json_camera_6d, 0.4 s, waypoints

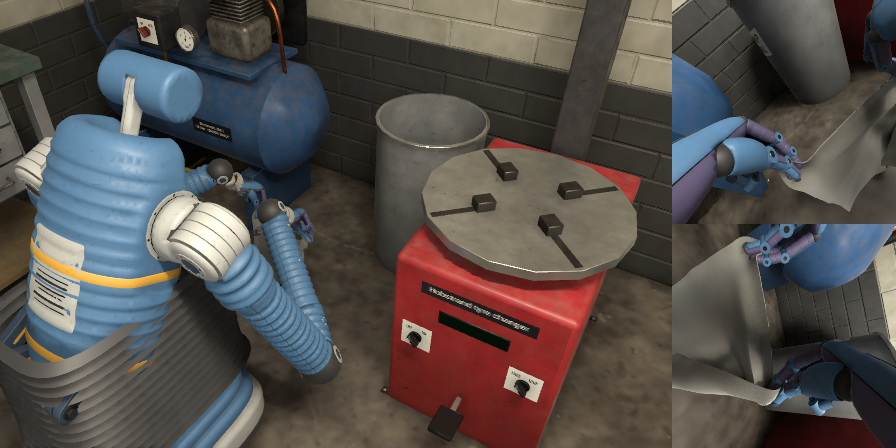R -96 54 1956, 45 70 55, 15 -66 73, 0, tips 8 40 143, 23 39 141, 6 49 146, -9 36 57. L -277 -34 2071, 11 83 54, -69 46 -57, 0, tips 15 -37 143, 26 -46 144, 7 -42 142, -9 -36 57. Camera 1584, -1 -78 -62
{"right": {"position": [-0.096, 0.054, 1.956], "rotation": [-0.878, 0.249, 0.408, 0.152, -0.664, 0.732], "gripper": 0.000, "thumb": [0.008, 0.040, 0.143], "index": [0.023, 0.039, 0.141], "middle": [0.006, 0.049, 0.146], "ring": [-0.009, 0.036, 0.057]}, "left": {"position": [-0.277, -0.034, 2.071], "rotation": [0.720, 0.313, -0.619, -0.686, 0.457, -0.566], "gripper": 0.000, "thumb": [0.015, -0.037, 0.143], "index": [0.026, -0.046, 0.144], "middle": [0.007, -0.042, 0.142], "ring": [-0.009, -0.036, 0.057]}}

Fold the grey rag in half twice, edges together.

{"right": {"position": [-0.087, 0.061, 1.949], "rotation": [-0.863, 0.367, 0.347, 0.022, -0.659, 0.751], "gripper": 0.001, "thumb": [0.018, 0.080, 0.132], "index": [0.017, 0.023, 0.132], "middle": [0.004, 0.022, 0.129], "ring": [-0.009, 0.035, 0.058]}, "left": {"position": [-0.241, -0.049, 2.089], "rotation": [0.597, 0.380, -0.706, -0.796, 0.385, -0.466], "gripper": 0.000, "thumb": [0.019, -0.080, 0.131], "index": [0.016, -0.023, 0.131], "middle": [0.004, -0.023, 0.129], "ring": [-0.009, -0.036, 0.057]}}
